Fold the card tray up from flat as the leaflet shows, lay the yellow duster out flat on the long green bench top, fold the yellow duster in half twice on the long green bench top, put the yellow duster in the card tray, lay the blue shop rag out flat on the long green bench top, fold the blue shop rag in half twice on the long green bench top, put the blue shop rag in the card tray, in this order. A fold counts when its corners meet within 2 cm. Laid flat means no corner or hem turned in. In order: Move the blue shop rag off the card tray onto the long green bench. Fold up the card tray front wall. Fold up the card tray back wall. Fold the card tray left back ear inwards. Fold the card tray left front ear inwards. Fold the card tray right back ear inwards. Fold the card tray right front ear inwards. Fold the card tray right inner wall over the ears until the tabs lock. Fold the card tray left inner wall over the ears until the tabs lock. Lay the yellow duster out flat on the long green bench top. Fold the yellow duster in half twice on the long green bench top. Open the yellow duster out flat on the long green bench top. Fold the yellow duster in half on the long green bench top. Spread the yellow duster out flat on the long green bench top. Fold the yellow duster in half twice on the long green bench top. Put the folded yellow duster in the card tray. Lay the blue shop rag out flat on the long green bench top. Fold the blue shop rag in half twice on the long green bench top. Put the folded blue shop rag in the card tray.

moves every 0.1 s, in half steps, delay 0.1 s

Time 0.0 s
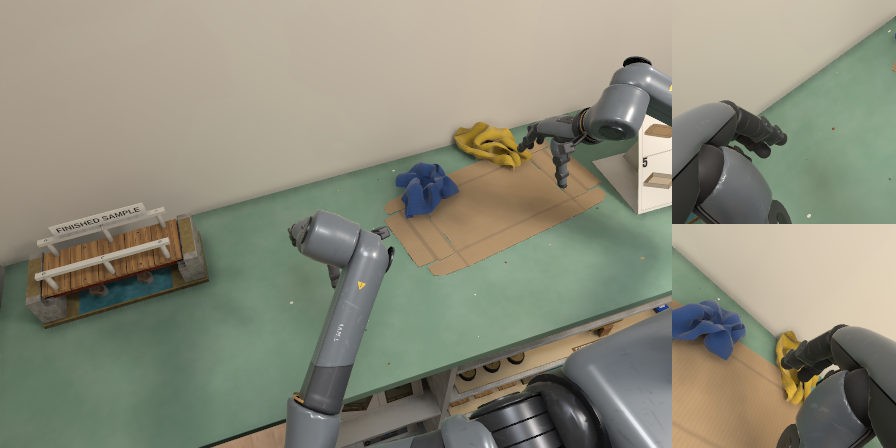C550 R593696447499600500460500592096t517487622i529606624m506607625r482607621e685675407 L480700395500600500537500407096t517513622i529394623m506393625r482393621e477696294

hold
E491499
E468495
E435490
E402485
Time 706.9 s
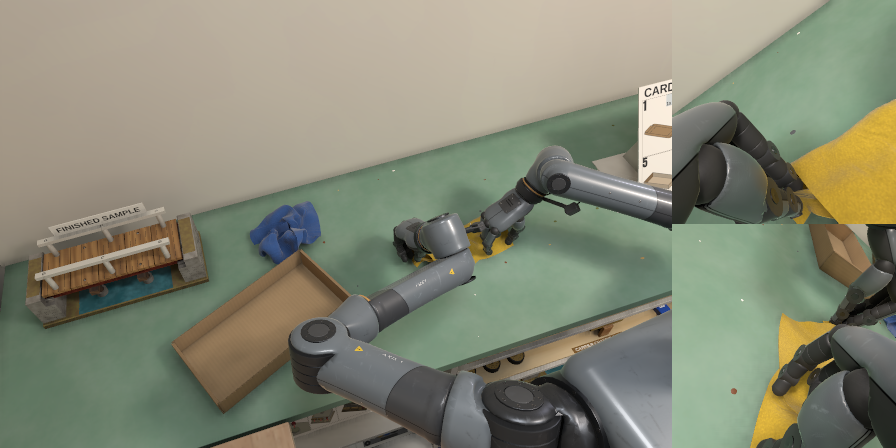C550 R576750438500600499406500465023t517519624i526574625m506544575r487540567e674705403 L529747430500600500548500412000t516462625i524448625m506449626r487452621e482685340

hold
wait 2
Rt500506500i500496501
Ri500496500
Ri500495500
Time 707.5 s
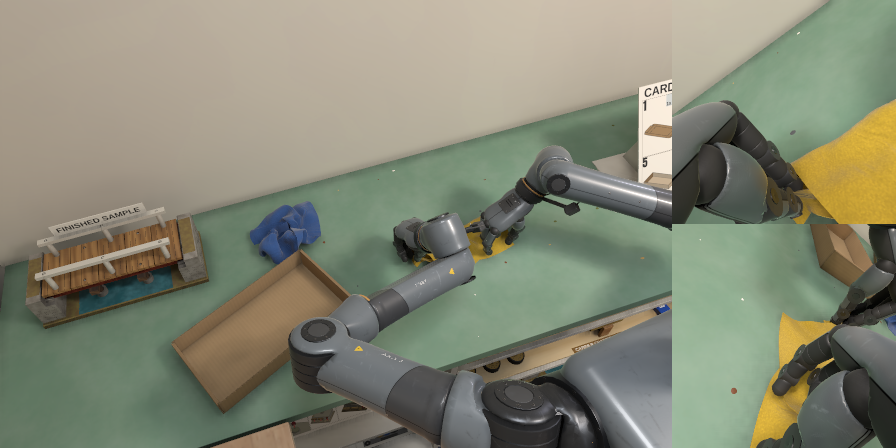C550 R576750438501600500406501465023t517519624i526574625m506544575r487540567e674705403 L529747430500600500548500412000t516462625i524448625m506449626r487452621e482685340

Rt500506500i499494500
hold
Rt500505500i499495500
Rt500506500i499493500
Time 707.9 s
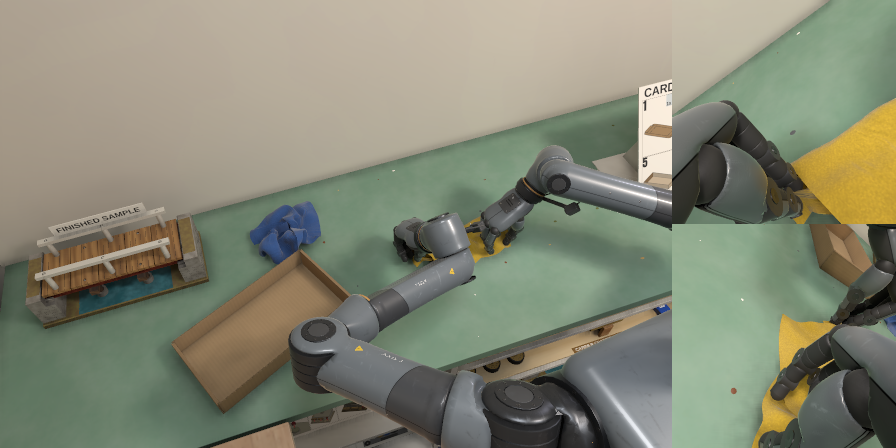C550 R576750438500600500406500465013t517526624i525569625m506544575r487540567e674705403 L529747430500600500548500412000t516462625i524448625m506449626r487452621e482685340

Ri499493499
Rt500506499i499492499
Rt500506499i500497499
hold
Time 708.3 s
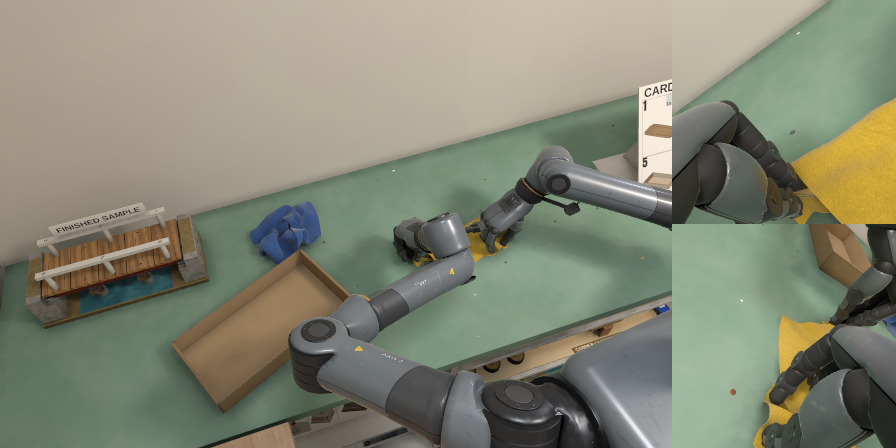C550 R576750438500600500406500465005t517532624i525565625m506544575r487540567e674705403 L529747430501600500548499412000t516462625i524448625m506449626r487452621e482685340

Rt500504500
Rt500503500
Rt500503500i500499500
Rt500504500
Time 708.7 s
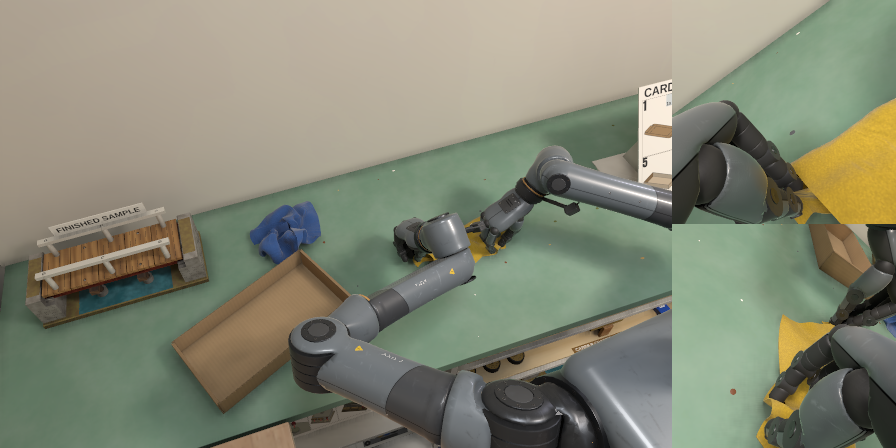C550 R576750438500600500406500465000t517537623i525565625m506544575r487540567e674705403 L529747430501600500548499412000t516462625i524448625m506449626r487452621e482685340

Rt500504500
Rt500504500
Rt500504500
Rt500505500
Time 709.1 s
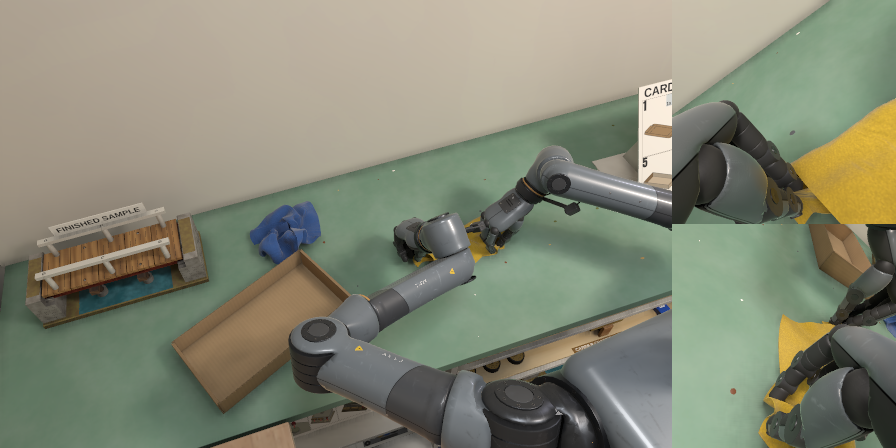C550 R576750438500600500406500465000t516541624i525565625m506544575r487540567e674705403 L529747430500600500548499412000t516462625i524448625m506449626r487452621e482685340

Rt500505500
Rt501506498i499492498m500500499
Rt502511495i499486496m500500497r500500497
Rt502514494i498481494
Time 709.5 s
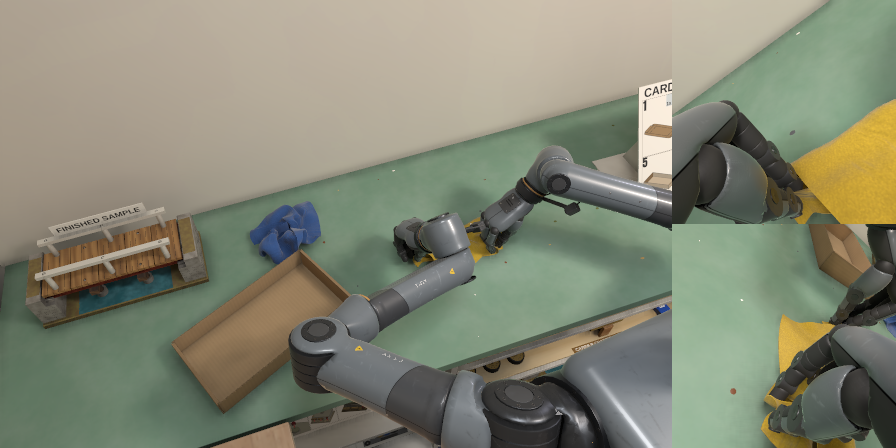C550 R576750438500600500406500465000t517546623i525564625m506544574r487540567e674705403 L529747430501600500548499412000t516462625i524448625m506449626r487452621e482685340

Rm500500497r500500497
Rm500500497r500500497
Rm500500497r500500497
Rm500500497r500500497
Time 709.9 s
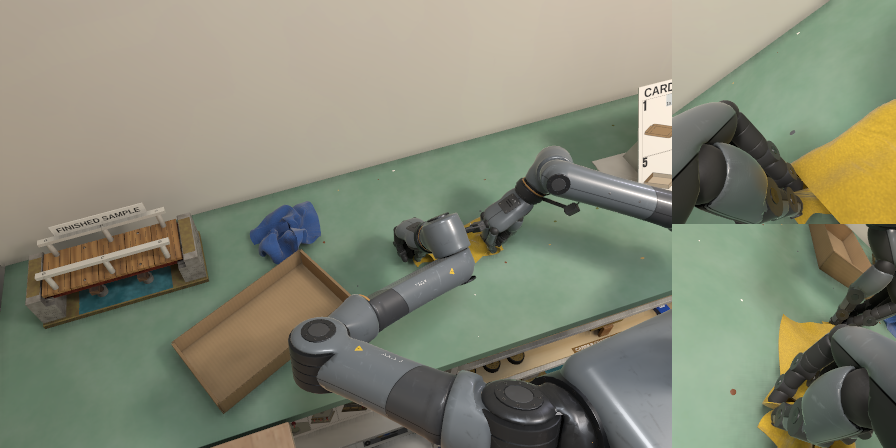C550 R576750438500600500406500465000t516549622i525561625m506544571r487540562e674705403 L529747430501600500548499412000t516462625i524448625m506449626r487452621e482685340

R504500502m500500497r500500497 L500496500
R504490502m500500497 L500486500500502500500
R502474501500502500500m500500497r500501497 L499472497500504500500
R501460503500504500500t503511495m500500497 L499462497500504500500
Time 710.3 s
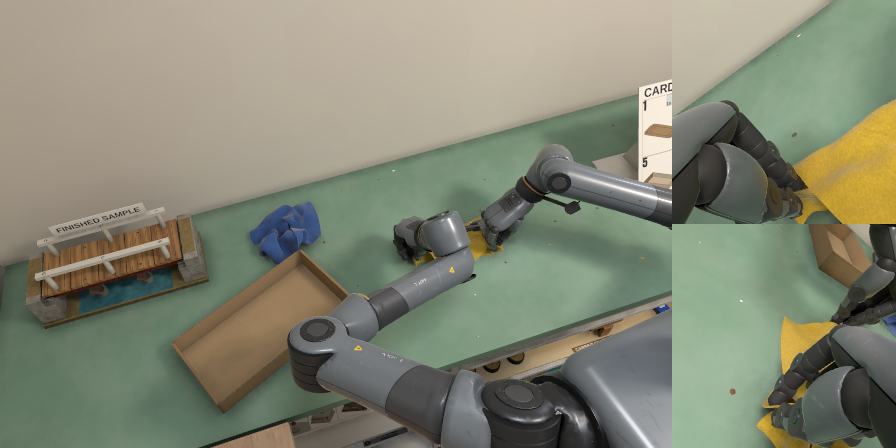C550 R576749438501600499406500466000t516548622i525560625m506544567r487541559e675705404 L529745430501600500547499412000t516462625i524448625m506449626r487452621e481685340

R500454504501506498500m500500497 L501458498500504500500
R498452506501506498500r500501499 L500456500499504502500
R497454507500506500500m500501498 L499456502499504502500
R499454508498508499500r500501499 L497456503500504500500
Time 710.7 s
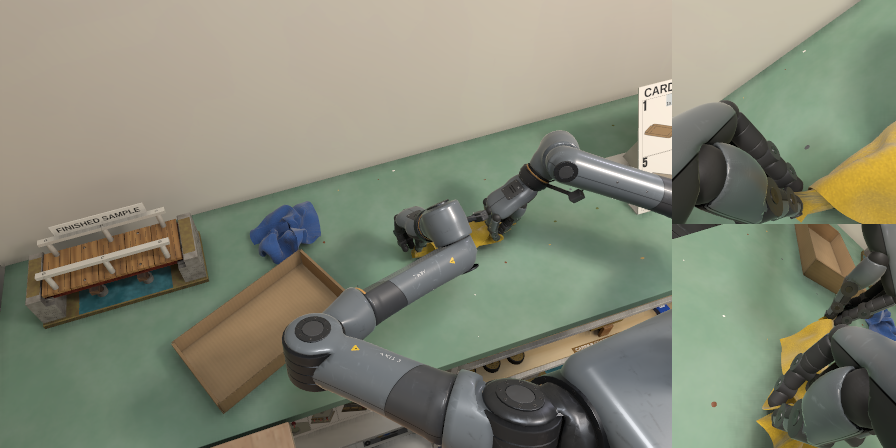C550 R576739439501600500405501470000t515548622i525560625m506544564r487542557e675702405 L529736430500600500545500411000t516462625i524448625m506449626r487452621e480681339

R500454511498508499500 L496456505500506500500e494472498
R499454513500508500500 L496456505
R499456513500508500500 L496456505500504500500
R497454512500508500500 L497458503500504500500
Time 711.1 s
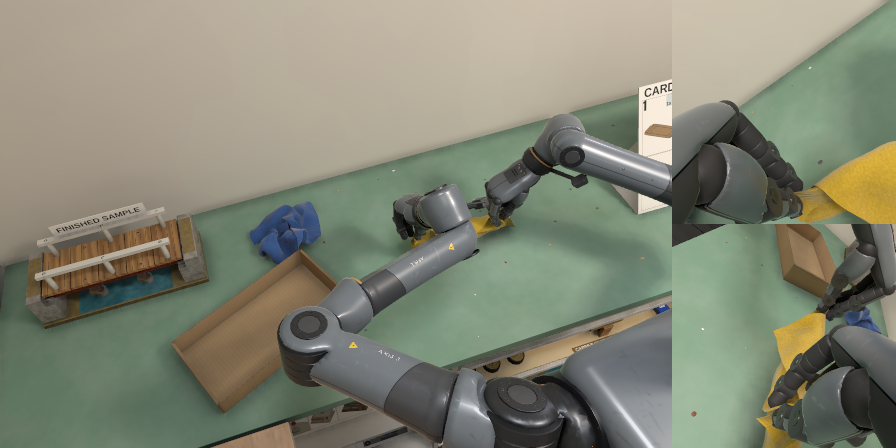C550 R576729441501600499403501475000t515548622i525560625m506545563r486543556e675698407 L528726431500600500542500409000t516462625i524448625m506449626r487452621e479675339

R496454514500510500500 L496458505500504500500
R496454514500510500500 L495456507500504500500
R497456512500508500500 L495456507500504500500
R498456514500508500500 L494456508502504501500
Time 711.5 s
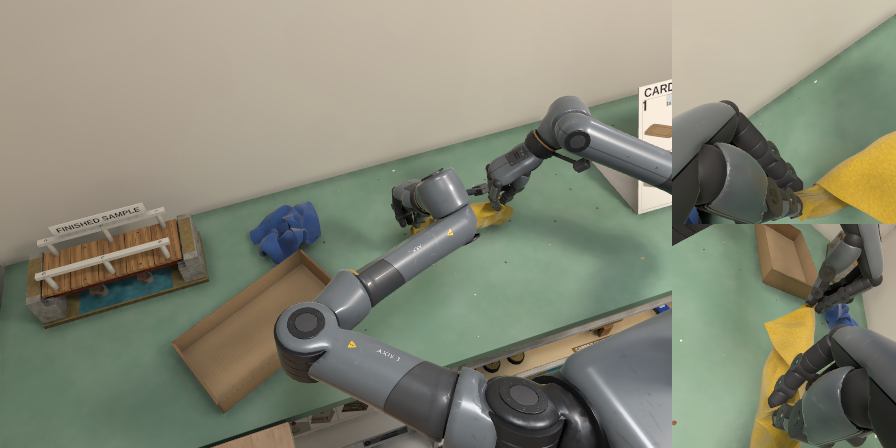C550 R575719444501600499402501482000t515548622i525560625m506545563r486543556e673695409 L527717432500600500539500408000t516462625i524448625m506449626r487452621e479672339

R498456516499508502500 L494458508504502502500
R496456516501508503500 L494456510e499476502
R496458516500508504500 L492458510505500504500
R495458517500510504500 L493460512507500505500
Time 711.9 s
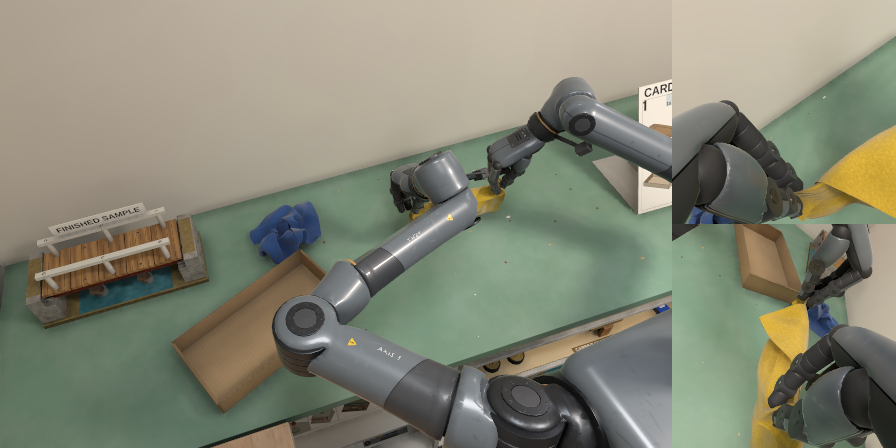C550 R574710447499600499401499488000t515548622i525560625m506545563r486543556e672691411 L526708434500600502537502407000t516462625i524448625m506449626r487452621e479668339

R495458517500510504500 L494460510506500502500
R495456517500508504500 L493460512506500502500
R495458517500508504500 L493458512507500503500
R495458517500510504500 L493458512507500503500
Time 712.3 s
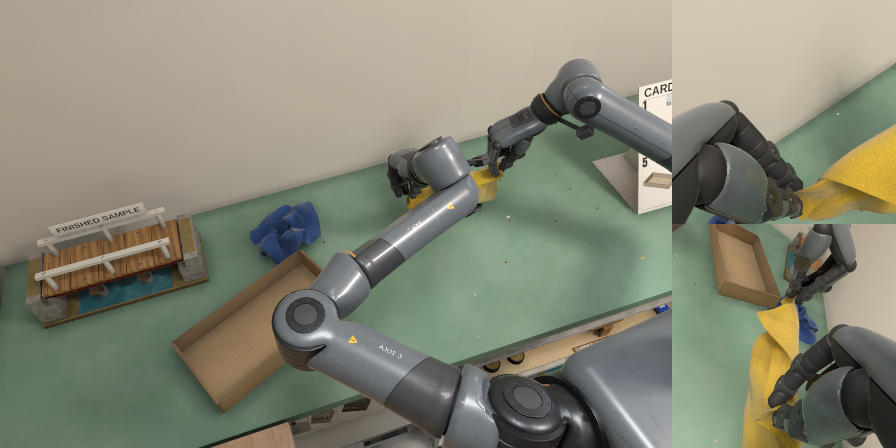C550 R573700451496600499400495494000t515548622i525560625m506545563r486543556e670688413 L525699437497600507537507407000t516462625i524448625m506449626r487452621e479664339

R496458516500508504500 L494460510506500502500
R496460514499508502500 L494464510505500504500
R497470512499506502500 L494470508
R498478510501504503500 L495478507504500502500
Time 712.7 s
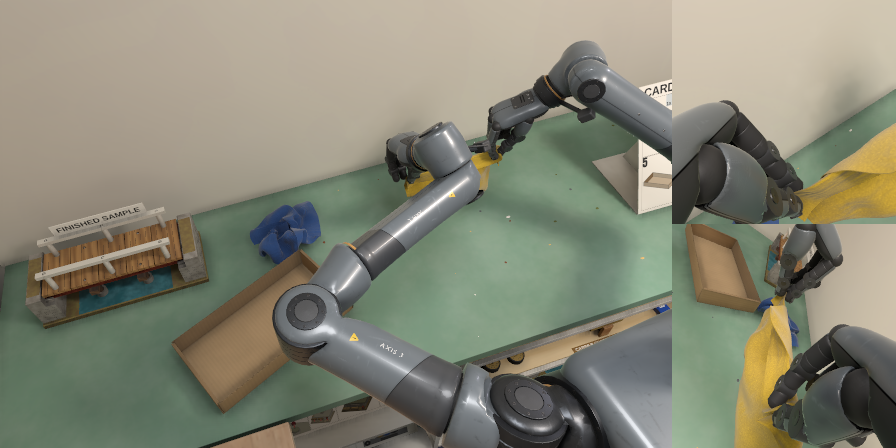C550 R571692454493600499400493501000t515548622i525560625m506545563r486543556e668685415 L524691439495599511537512408000t516462625i524448625m506449626r487452621e480662340

R500486506501504503500 L497486503
L497494501
R501498503
hold
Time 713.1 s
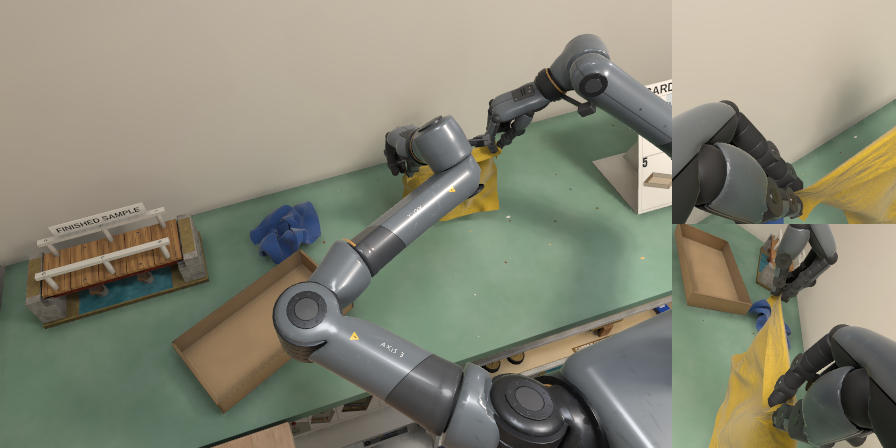C550 R571689455491600499400491503000t515548622i525560625m506545563r486543556e667684415 L523688440495599512537513408000t516462625i524448625m506449626r487452621e480661340

hold
hold
hold
hold
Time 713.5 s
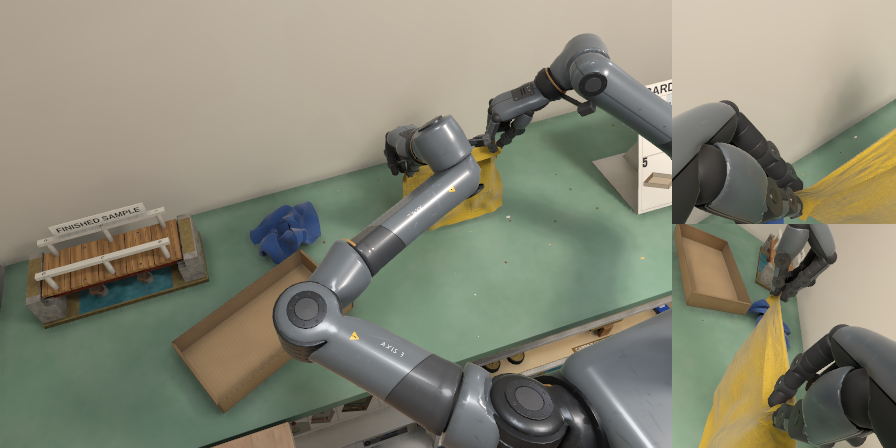C550 R571689455491600499400491503000t515548622i525560625m506545563r486543556e667683415 L523688440495599512537513408000t516462625i524448625m506449626r487452621e480661340

hold
hold
hold
hold
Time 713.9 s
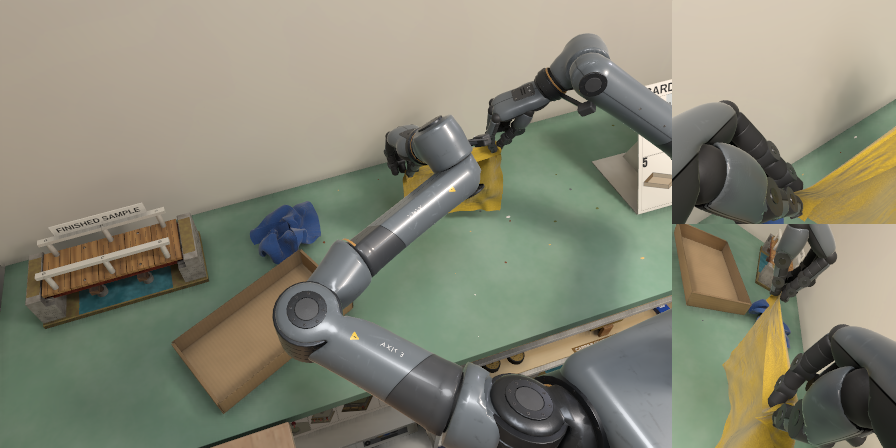C550 R571689455491600499400491503000t515548622i525560625m506545563r486543556e667683415 L523688440495599512537513408000t516462625i524448625m506449626r487452621e480661340

hold
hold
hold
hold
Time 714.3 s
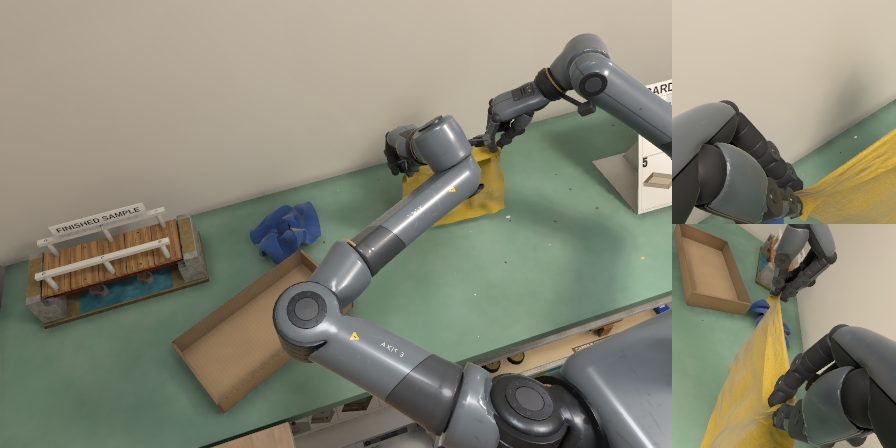C550 R571689455491600499400491503000t515548622i525560625m506545563r486543556e667683415 L523688440495599512537513408000t516462625i524448625m506449626r487452621e480661340

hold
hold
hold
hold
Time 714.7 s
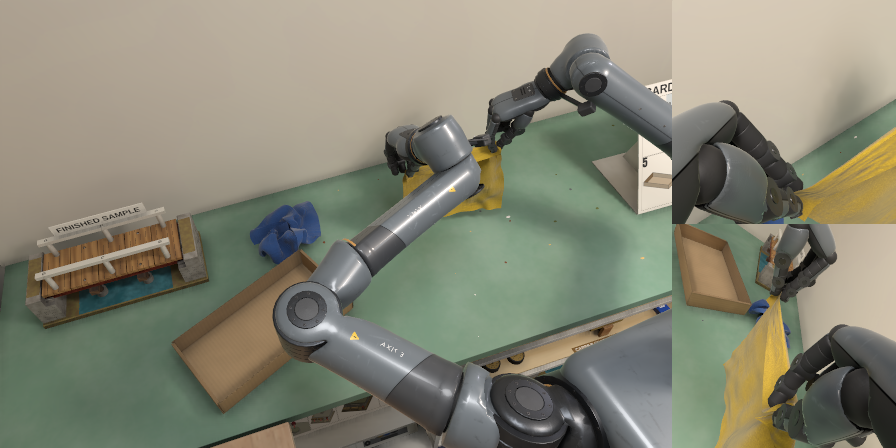C550 R571689455491600499400491503000t515548622i525560625m506545563r486543556e667683415 L523688440495599512537513408000t516462625i524448625m506449626r487452621e480661340

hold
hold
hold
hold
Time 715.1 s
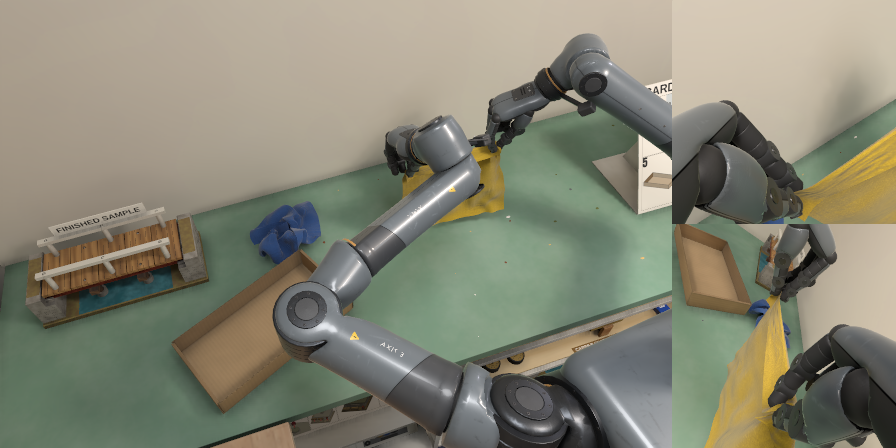C550 R571689455491600499400491503000t515548622i525560625m506545563r486543556e667683415 L523688440495599512537513408000t516462625i524448625m506449626r487452621e480661340

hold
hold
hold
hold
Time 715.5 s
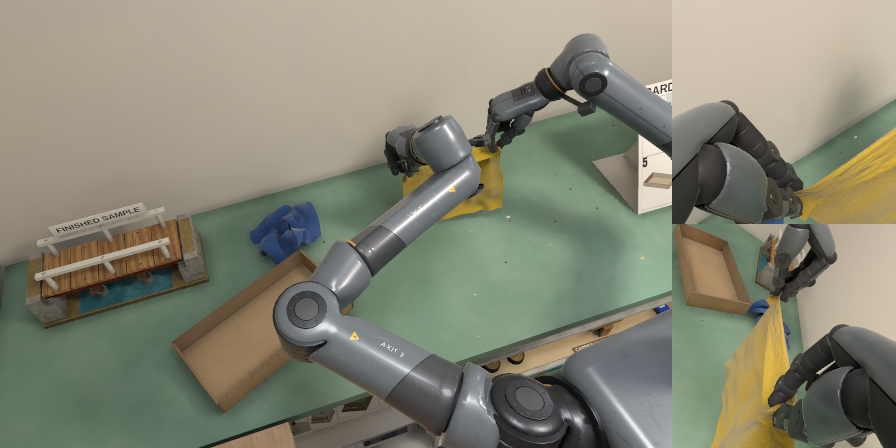C550 R571689455491600499400491503000t515548622i525560625m506545563r486543556e667683415 L523688440495599512537513408000t516462625i524448625m506449626r487452621e480661340

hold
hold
L497502501
R496498509501498498500 L494498510
R489496521 L489494521e505492509
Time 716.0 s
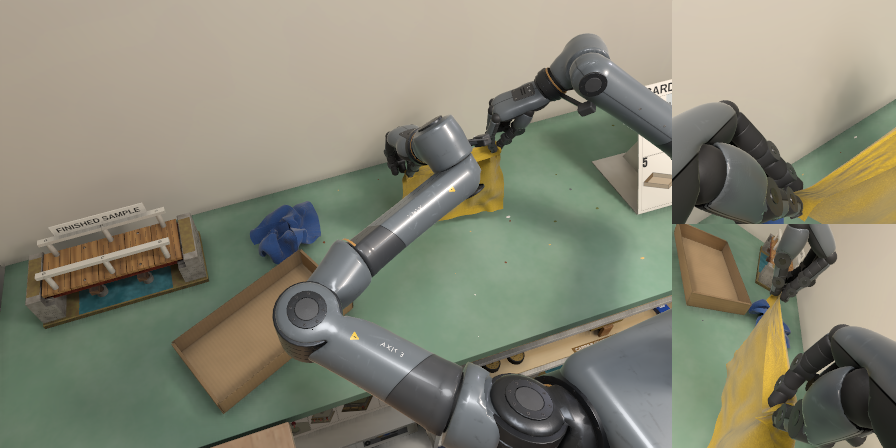C550 R571689455491600499400491503000t515548622i525560625m506545563r486543556e667683415 L523688440495599512537513408000t516462625i524448625m506449626r487452621e480661340

R481492535500496500500 L484492534
R477494540500494500500 L481494542
R481510525501490498500 L484510528498500499500
R486528503502488496500 L489526506496500498500
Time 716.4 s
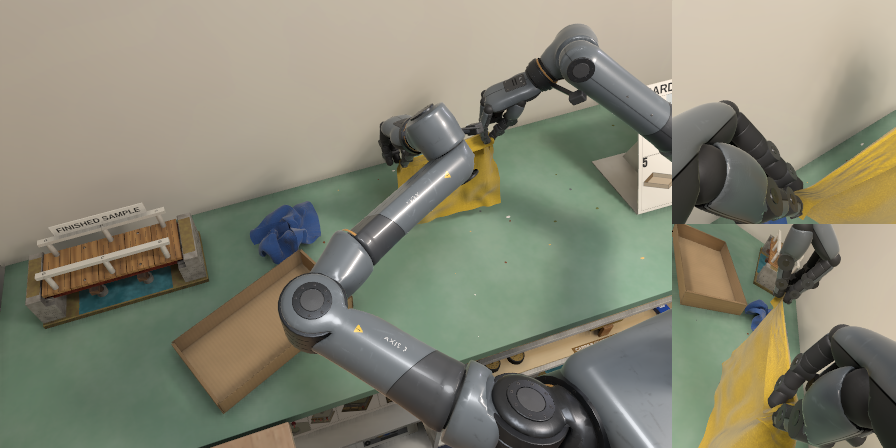C550 R567687462492600499400492500000t515548622i525560625m506545563r486543556e660681417 L520686447495599512537513408000t516462625i524448625m506449626r487452621e482660344

R497538481502488496500 L496536483496500498500
R505538467501490498500 L505536467496500498500
R511538463501492498500 L509538463
R513538464501494498500 L511540463498500499500
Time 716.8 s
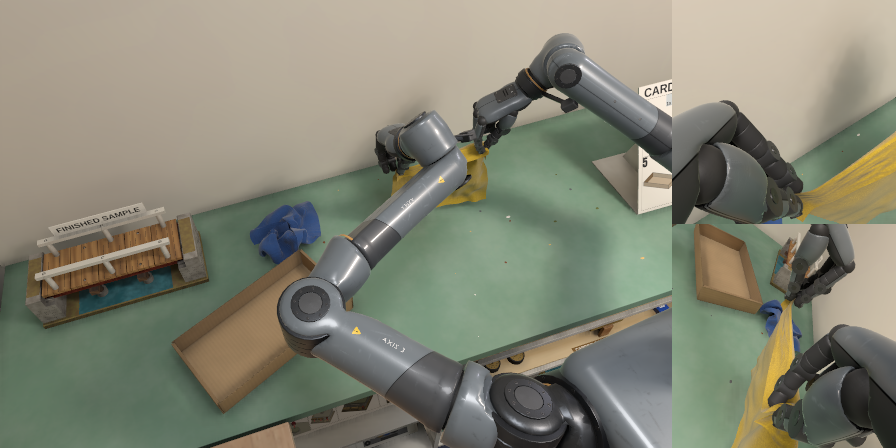C550 R566695459494600499401494491000t515548622i525560625m506545563r486543556e659684417 L519693445497600509537510408000t516462625i524448625m506449626r487452621e481662342

R513540464499494497500 L510542465
R512540466e530516486 L509538467497500501500
R512538466500496500500 L510536465496500500500
R513538464500496500500 L513538464
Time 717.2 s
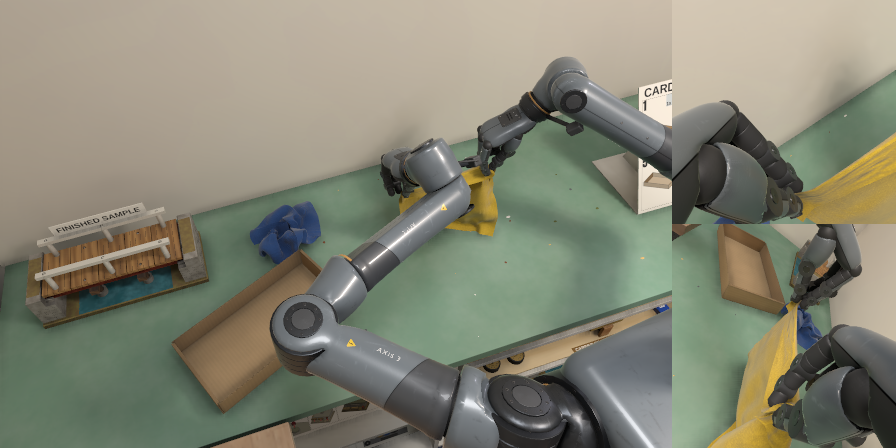C550 R569703452496600498401496487000t515548622i525560625m506545563r486543556e665688414 L522702437497600508537509408000t516462625i524448625m506449626r487452621e478666338

R515540465501496498500 L515538465e490508483
R515538465 L515540465498500499500
R515538465498496499500 L512538466
R515538465498496499500 L513538464
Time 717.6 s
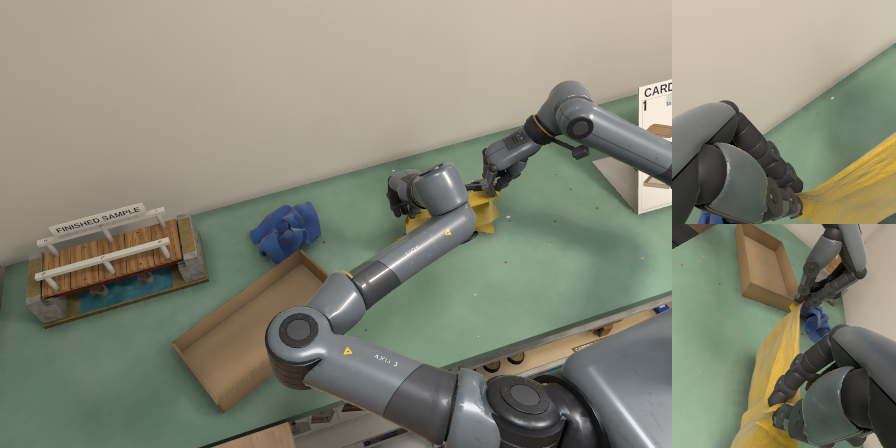C550 R572712444496600499401496484000t515548622i525560625m506545563r486543556e672693411 L525710430497600507537507407000t516462625i524448625m506449626r487452621e476668334

R513538464 L513536464498500499500
R513538464501498498500 L513538464
R512538466501496498500 L515538465498500499500
R514540467 L515540465
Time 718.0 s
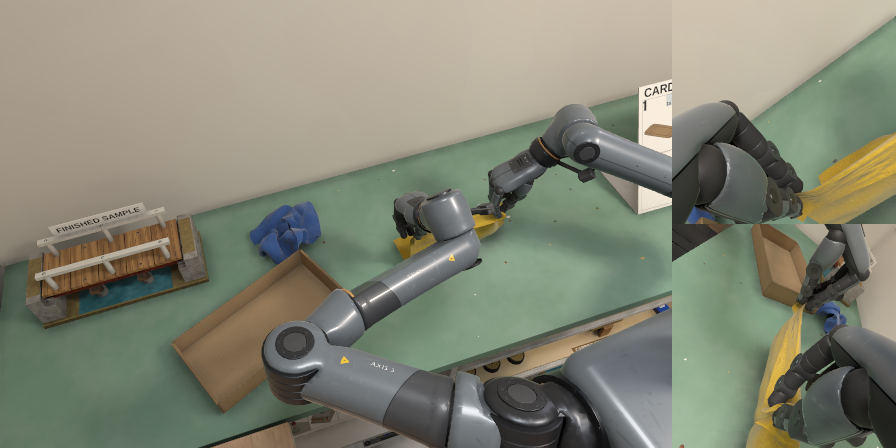C550 R574720436497600499402497482000t515548622i525560625m506545563r486543556e677696406 L527718422498600506537506407000t516462625i524448625m506449626r487452621e475671330

R515540465498496499500 L514540467498500499500
R515538465498496499500 L514540467e496510488
R516538468501496498500 L514538467498500499500
R516538466 L514538467
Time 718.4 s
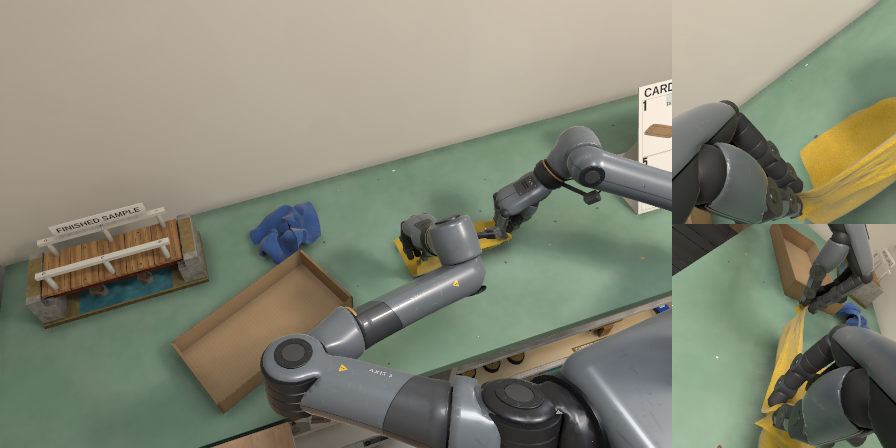C550 R577728429498600498402497480000t515548622i525560625m506545563r486543556e682699402 L531727415498600505537505407000t516462625i524448625m506449626r487452621e474675327

R515540465500496500500 L514538467498500499500
R514542467500496500500 L514538467498500499500
R514540467501494498500 L514540467496500498500
R514538467501494498500 L514540467
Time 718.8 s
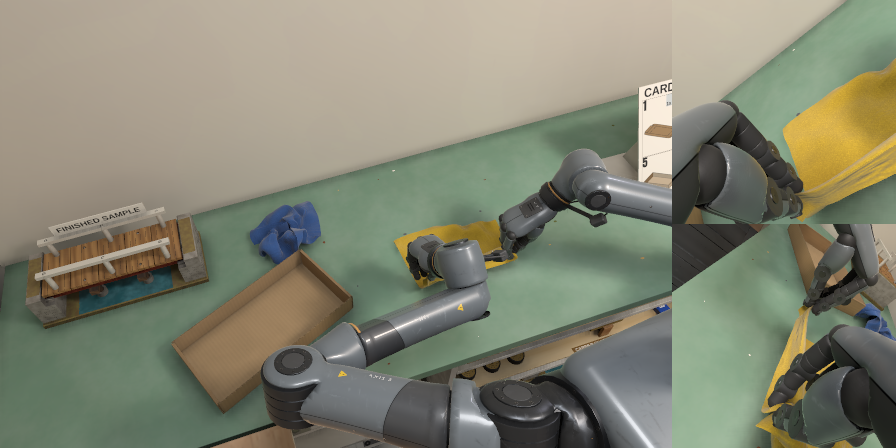C550 R580737422498600499403498477000t515548622i525560625m506545563r486543556e687702397 L534735407499600504538504407000t516462625i524448625m506449626r487452621e474679325

R512538470499492497500 L512536470496502498500
R511534474500490496500 L510532476
R506526481502492496500 L506526481496500498500
R505520487501494498500 L504520486
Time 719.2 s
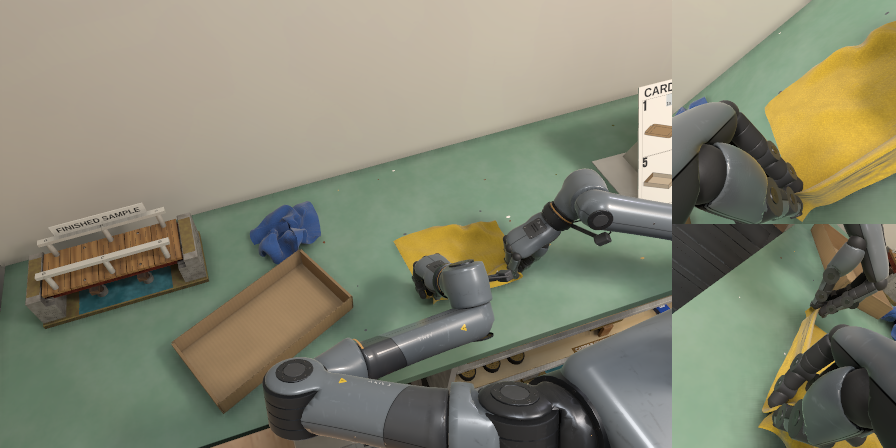C550 R583745415500600499404500471000t515548622i525560624m506545563r486543556e689704394 L536743401500600501537501407000t516462625i524448625m506449626r487452621e474683322

R503510493 L503510493497500501500
R501502498500498500500
R500500500 L500500500
hold
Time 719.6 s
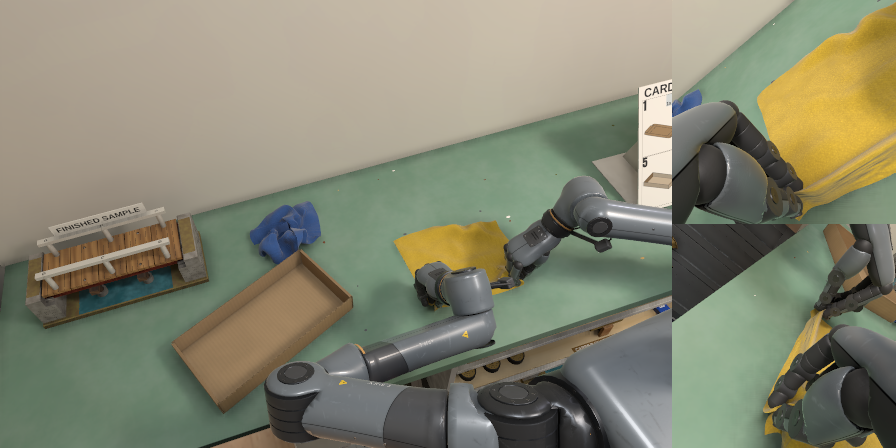C550 R584748413501600499405501468000t515548622i525560624m506545563r486543556e689704393 L537745399500600500537500407000t516462625i524448625m506449626r487452621e474684322

hold
hold
R502492501 L500496500
R503484499 L501494498
R501476498 L502490494
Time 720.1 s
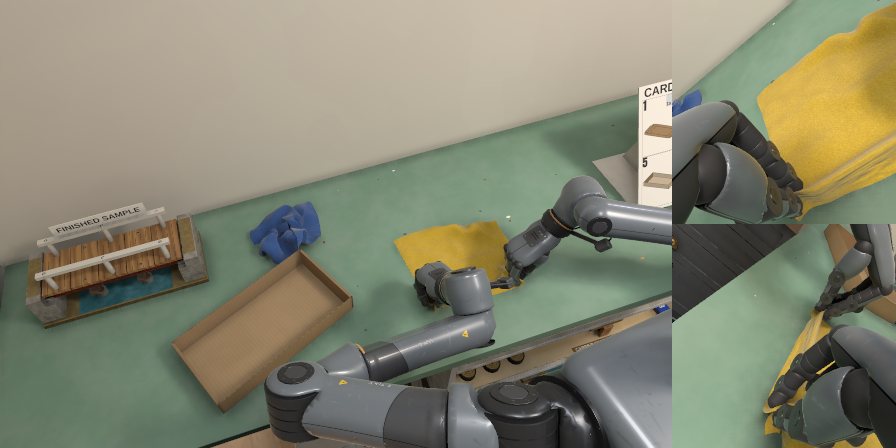C550 R584747413501600499405501468000t515548622i525560624m506545563r486543556e689704393 L537745399500600500537500407000t516462625i524448625m506449626r487452621e474684322

R502470496 L504486491e496488498
R502468494500502500500 L505486489
R502470494 L507490488
R505474489 L514494486500502500500e508556480
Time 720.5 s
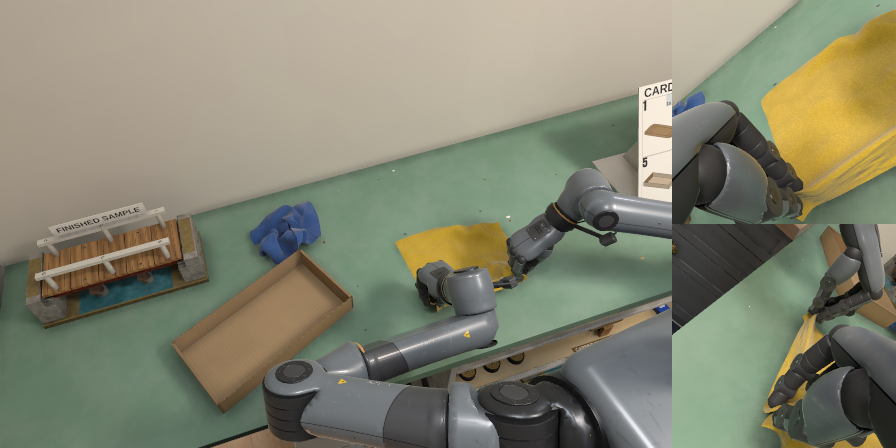C550 R584741413501600500405501469000t515548622i525560624m506545563r486543556e690702394 L538743398500600500537500407000t516462625i524448625m506449626r487452621e474683322

R508482482 L511496485e522610457
R511492474e516488494 L502500484e531614450
R511502472 L501502483500498500500e535594456
R511512474 L504504484e534574464
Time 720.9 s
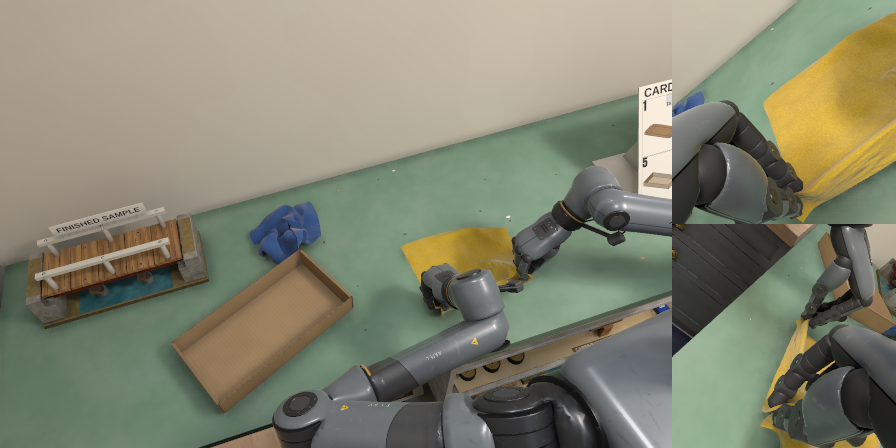C550 R585738409501600500405501469000t515548622i525559624m506545563r486543556e693700394 L540742395500600499536499407000t515462625i524448625m506449626r487452621e478699315

R510520476 L505508487e532560470
R508526482 L505510489e525542476
R504526484 L503510488e517528481
R504526486 L505510489
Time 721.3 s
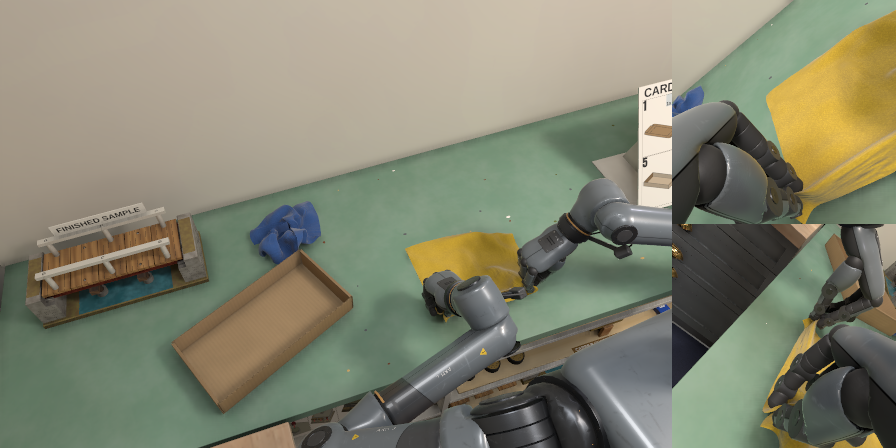C550 R588741404501600499405500469000t515548622i525559624m506545563r486543556e695700390 L541743391500600499537499407000t515462625i524448625m506449626r487452621e484712308

R505524489 L504512491
R503518493 L502508494
R502512494 L502506496
R502506496 L501504498
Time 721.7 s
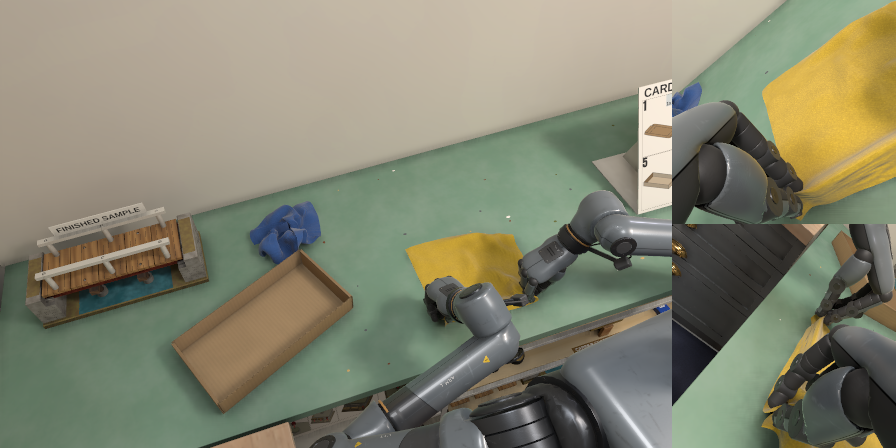C550 R588746402501600499405500469000t515548622i525559624m506545563r486543556e696701388 L541745390500600500537500407000t515462625i524448625m506449626r487452621e485714306

hold
hold
hold
hold
R497488507e497488503 L498488506e501488503
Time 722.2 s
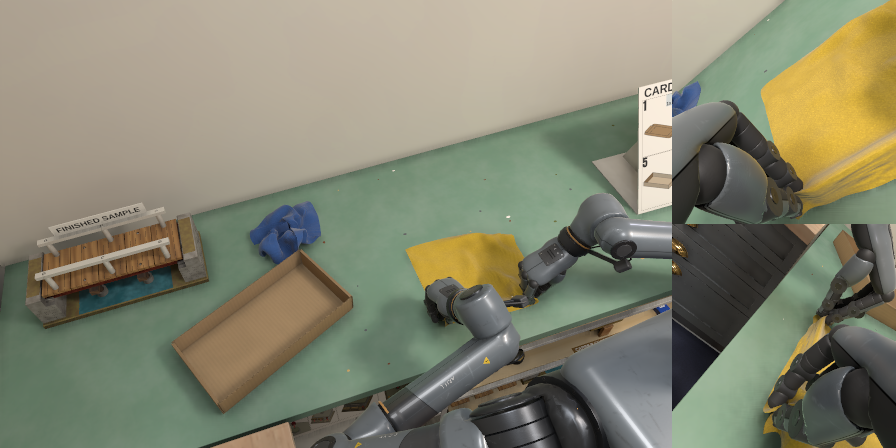C550 R588747401501600500405500469000t515548622i525559624m506545563r486543556e697702388 L541746389500600500537500407000t515462625i524448625m506449626r487452621e485715306

R494474515 L494476515
R492460525500502500500 L491464522
R489452532 L489456528
R487448536499504502500 L489450532
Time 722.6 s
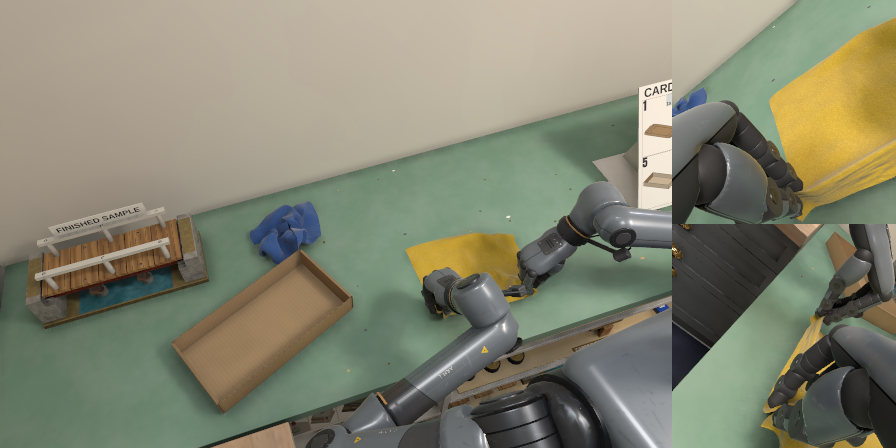C550 R587741405501600499405500470000t515548622i525559624m506545563r486543556e695699390 L540740393500600500537500407000t515462625i524448625m506449626r487452621e485712308

R487448536 L488452534502500501500
R485448535499504502500 L485452535
R485448537499504502500 L485452535504500502500
R485450537499504502500 L485454535e494480534
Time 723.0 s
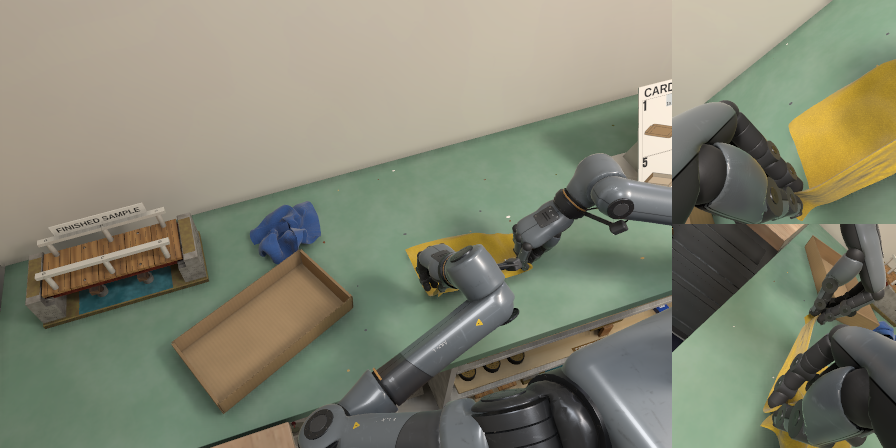C550 R584730413499600499404499472000t515548622i525559624m506545563r486543556e692697395 L537729400500600500537501407000t515462625i524448625m506449626r487452621e485711315

R485450537499506502500 L485454535504500502500
R485450537499506502500 L484452534504500502500
R485450537499504502500 L484452532504500502500
R485450535501504503500 L485452535504500502500
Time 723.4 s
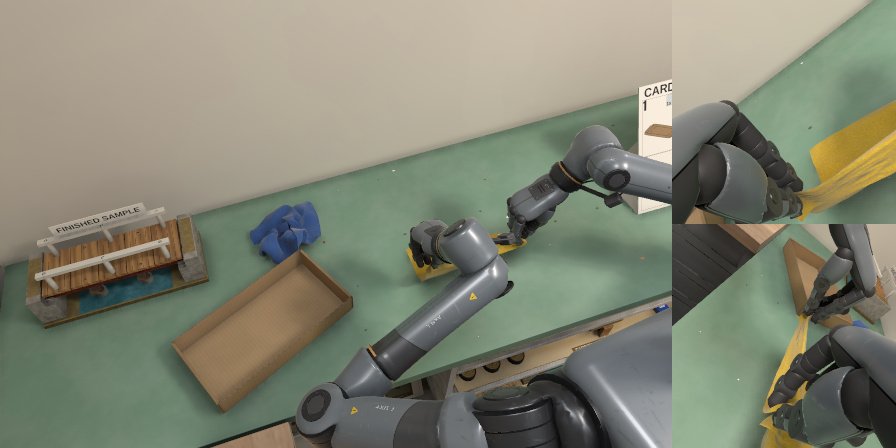C550 R581719421498600498403498476000t515548622i525559624m506545563r486543556e687694401 L534719408499600503537503407000t515462625i524448625m506449626r487452621e484707323

R485452535501506503500 L485454535
R485452537499506502500 L485456535504500502500
R484450539499504502500 L485456537
R484452539499504502500 L482458538504500502500
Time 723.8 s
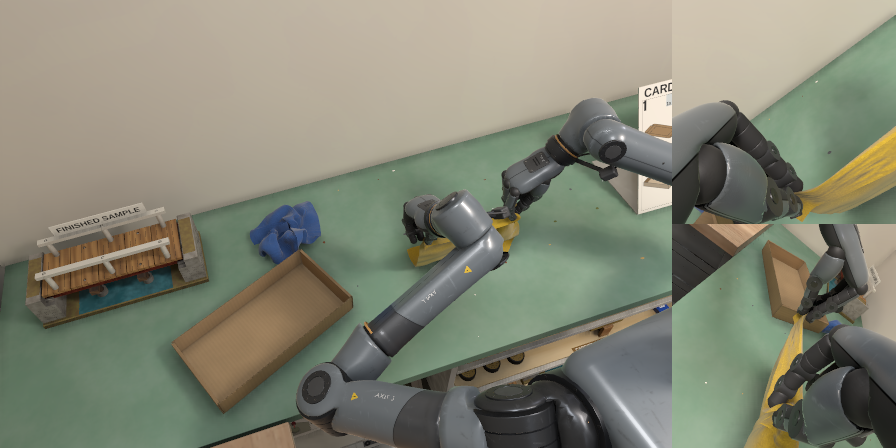C550 R577708429496600498402496479000t515548622i525559624m506545563r486543556e681691406 L531710416498600505537506407000t515462625i524448625m506449626r487452621e485703330

R483454541501504503500 L482458538504500502500
R485456541501504503500 L484458539504500502500
R485456541501504503500 L483458541506500502500
R482456542499504502500 L482460542506500502500
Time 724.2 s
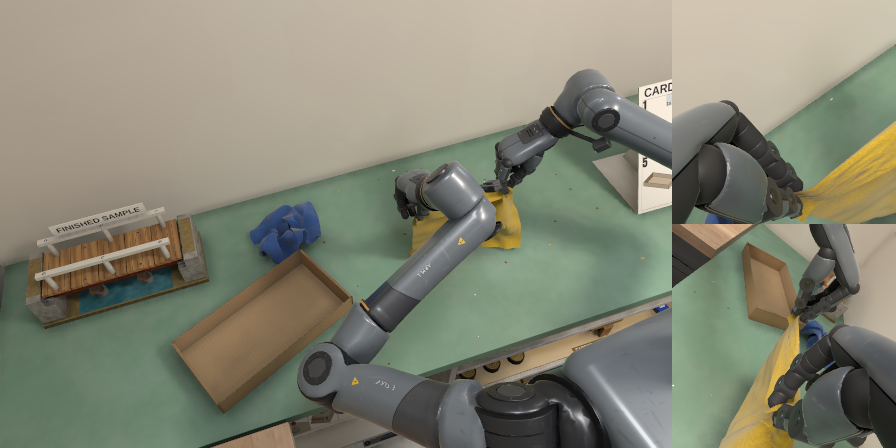C550 R574698438495600498402494482000t515548622i525559624m506545563r486543556e675687411 L527700424497600507537508407000t515462625i524448625m506449626r487452621e485698336

R482456544499506502500 L483462541504500502500
R482458544501506503500 L483462541504500502500
R484458543501504503500 L481462542506500502500
R483462545501504503500 L480466544
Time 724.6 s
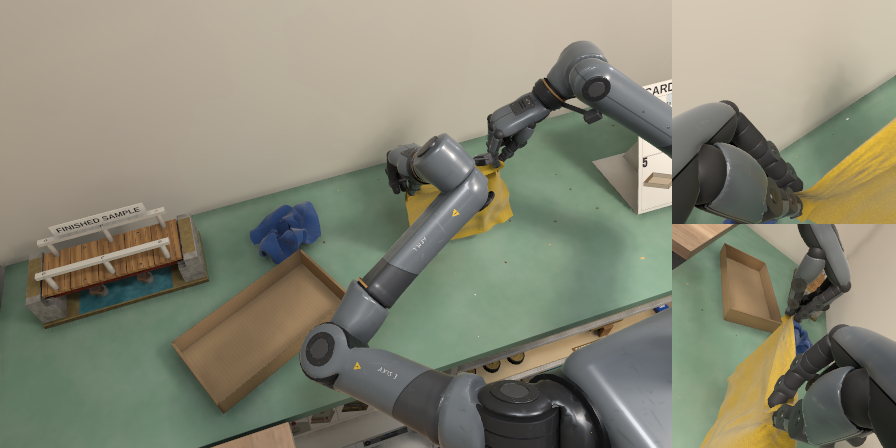C550 R570689447493600498401493486000t515548622i525559624m506545563r486543556e668683415 L523692434496599510537511408000t515462625i524448625m506449626r487452621e487693343

R480468548 L480472548504500502500e505472524
R479476552500504500500 L479480550
R479482556500504500500 L474488552
R478490558502504501500 L476494553
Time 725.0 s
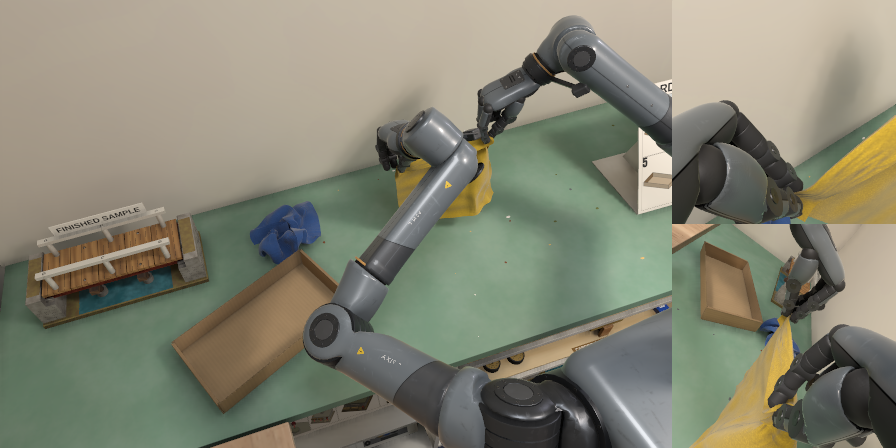C550 R565683458492600497401492488000t515548622i525560624m506545563r486543556e659678418 L519687444495599512537513408000t515462625i524448625m506449626r487452621e488688348

R477496555502504501500 L476496553
R479498552 L479498550
R480496548502502501500 L481498546
R485496537502502501500 L485500535502500501500
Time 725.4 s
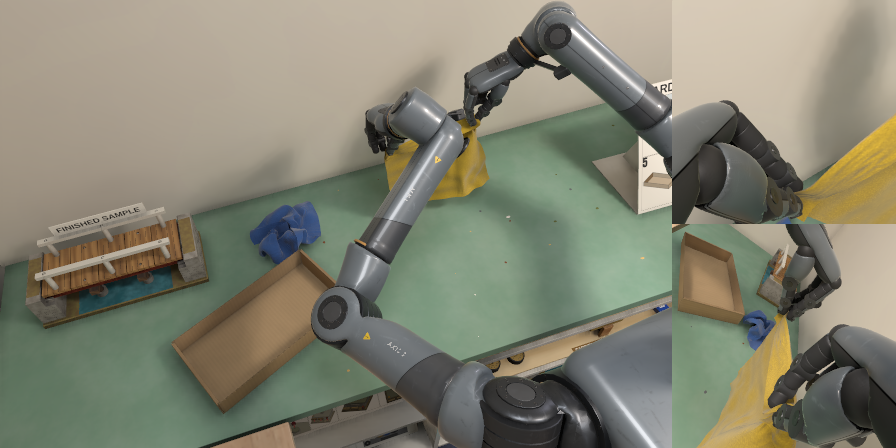C550 R561682470492600498401492490000t515548622i525560624m506545563r486543556e648673420 L514686456495599512537513408000t515462625i524448625m506449626r487452621e492684354

R489498526 L488498523
R495498513502502501500 L494500510
hold
hold
